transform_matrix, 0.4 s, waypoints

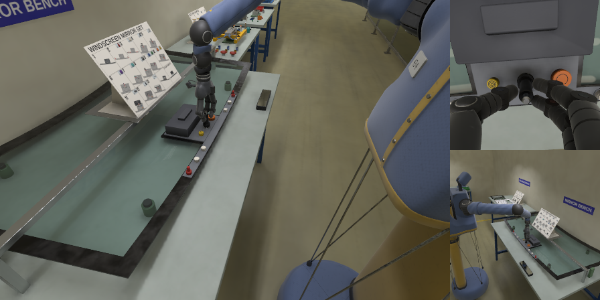R 746 -408 103, -1 0 -100, -20 -98 0, 21, tips 0 -23 176, 15 21 178, -15 21 178. Base. Camera 444 540 701, 17 -76 -63, -98 -22 0
matrix: 0.980 -0.196 -0.011 0.746 -0.196 -0.981 -0.003 -0.408 -0.010 0.005 -1.000 0.103; gripper: 0.021; thumb: 0.000 -0.023 0.176; index: 0.015 0.021 0.178; middle: -0.015 0.021 0.178
base: 0.000 0.000 0.000

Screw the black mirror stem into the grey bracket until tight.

matrix: 0.981 -0.196 -0.012 0.745 -0.196 -0.981 -0.002 -0.408 -0.011 0.004 -1.000 0.103; gripper: 0.014; thumb: 0.000 -0.019 0.176; index: 0.015 0.016 0.178; middle: -0.015 0.017 0.178
